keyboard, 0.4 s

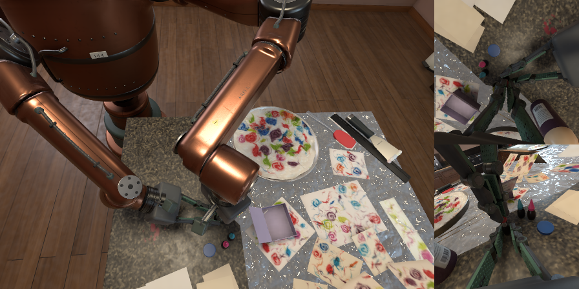R 33 661 139, 85 52 -9, -11 0 -99, 19. L 47 603 139, 0 100 1, -61 -1 79, 5. Camera 684, 6 87 50, 100 -7 0

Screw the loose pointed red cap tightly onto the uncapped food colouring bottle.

R> x18 L> f11 w1 e1 x5
